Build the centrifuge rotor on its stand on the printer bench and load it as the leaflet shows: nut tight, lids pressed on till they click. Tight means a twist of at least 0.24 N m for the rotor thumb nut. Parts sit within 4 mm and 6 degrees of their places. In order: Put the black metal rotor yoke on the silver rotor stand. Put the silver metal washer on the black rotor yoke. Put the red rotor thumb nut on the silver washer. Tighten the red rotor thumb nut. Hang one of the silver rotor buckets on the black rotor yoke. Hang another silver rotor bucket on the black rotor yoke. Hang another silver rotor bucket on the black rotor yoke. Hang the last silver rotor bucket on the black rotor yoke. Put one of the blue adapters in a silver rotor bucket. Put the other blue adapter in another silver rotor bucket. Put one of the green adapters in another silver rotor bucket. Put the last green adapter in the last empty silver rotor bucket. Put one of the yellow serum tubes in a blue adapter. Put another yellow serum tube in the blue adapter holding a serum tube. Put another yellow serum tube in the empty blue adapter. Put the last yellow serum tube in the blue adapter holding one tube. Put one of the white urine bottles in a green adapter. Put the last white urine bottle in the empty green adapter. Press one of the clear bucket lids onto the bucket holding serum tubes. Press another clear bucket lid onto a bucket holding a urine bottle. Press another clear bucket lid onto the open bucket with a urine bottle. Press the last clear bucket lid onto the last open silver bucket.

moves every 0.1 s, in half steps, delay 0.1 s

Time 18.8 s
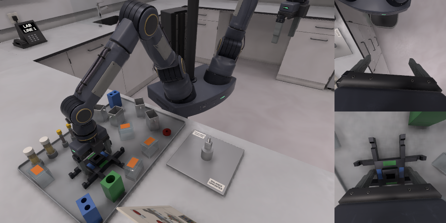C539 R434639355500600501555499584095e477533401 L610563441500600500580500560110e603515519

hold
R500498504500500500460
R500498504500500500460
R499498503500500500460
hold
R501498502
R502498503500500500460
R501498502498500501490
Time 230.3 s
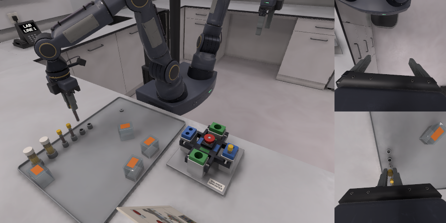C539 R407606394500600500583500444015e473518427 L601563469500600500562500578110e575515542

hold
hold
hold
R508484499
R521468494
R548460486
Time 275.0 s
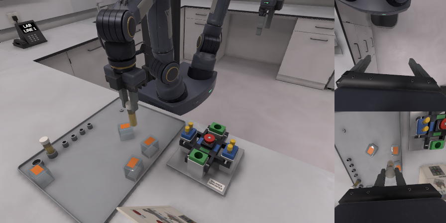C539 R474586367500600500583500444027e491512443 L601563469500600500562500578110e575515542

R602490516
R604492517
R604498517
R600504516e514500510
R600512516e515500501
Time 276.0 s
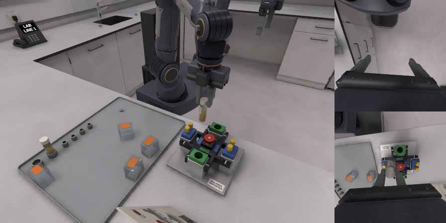C539 R528592374499600500583501444027e502513445 L601563469500600500562500578110e575515542

R550524509
R530514506
R511506502
R503500501
hold
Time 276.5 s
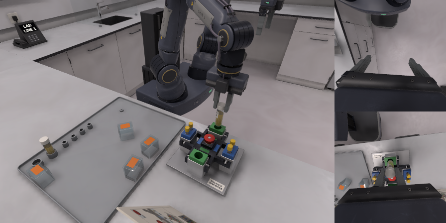C539 R540598376500600500583500444027e510514444 L601563469500600500562500578110e575515542

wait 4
R496498501
hold
R497500503
hold
hold
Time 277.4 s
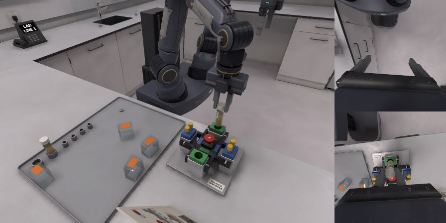C539 R540598376500600500583500444027e510514444 L601563469500600500562500578110e575515542

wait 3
R498504501
R499512503
R499516503
R498516501
R498520501
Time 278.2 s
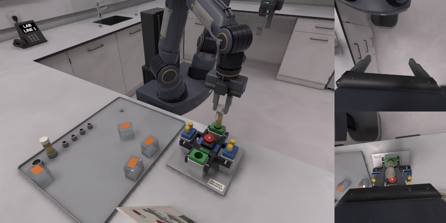C539 R540600376500600500583500444027e511514443 L601563469500600500562500578110e575515542

R498526501
R498532501
R499536503
R499536503
R498534501
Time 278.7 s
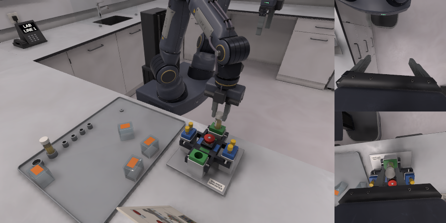C539 R540609376500600500583500444027e515516441 L601563469500600500562500578110e575515542

R500524500
R499516503
R498506501
hold
hold
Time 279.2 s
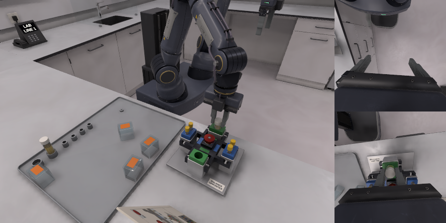C539 R540614376500600500583500444027e517516440 L601563469500600500562500578110e575515542

hold
hold
hold
hold
R499500503498500501514
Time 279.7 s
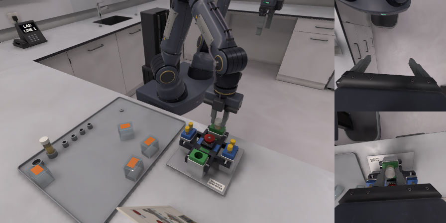C539 R540614376500600500583500444027e517516440 L601563469500600500562500578110e575515542

R499500503498500501513
hold
R498500501
hold
hold
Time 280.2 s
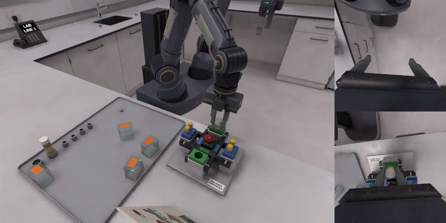C539 R540614376500600500583500444037e517516440 L601563469500600500562500578110e575515542

R498488501
R499472503
R490450502
R477432500e452486514
R454434498500500500506
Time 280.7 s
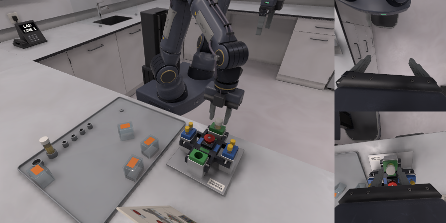C539 R540609376500600499583500444040e514515442 L601563469500600500562500578110e575515542

R428456497
R409484495
R400504494502500499497
R395512494
R394512495
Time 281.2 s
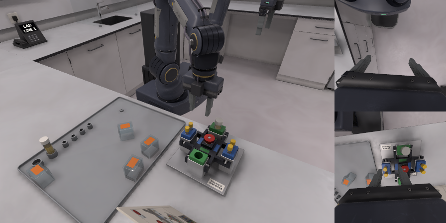C539 R520599374501600500583499444046e497512444 L601563469500600500562500578110e575515542

R390510496499500503507e495500508
R394512496
R394512495
R391512493
R391510493
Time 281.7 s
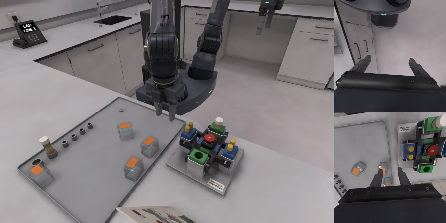C539 R491603373500600500583499444043e493512444 L601563469500600500562500578110e575515542

R391510493
R394512495
R394512495
R392512495
R391512493
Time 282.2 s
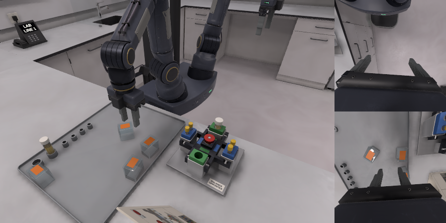C539 R459607370500600500583500444043e483514435 L601563469500600500562500578110e575515542

R395512494
R395512494
R395512494
R394512496
R394512495
